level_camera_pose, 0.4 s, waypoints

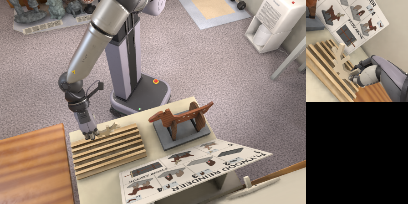R -182 675 280, 0 100 0, 38 0 -93, 5, tips 13 29 105, 18 47 106, 3 46 105, -11 44 102. Base. Camera 794, 3 85 52, 100 -4 0
R455669320500600500538500407005t500500500i500500500m500500500r500500500 B500500500

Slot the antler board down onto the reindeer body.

R471652321501600502575501434000t499507498i499495498m501497499r500499500
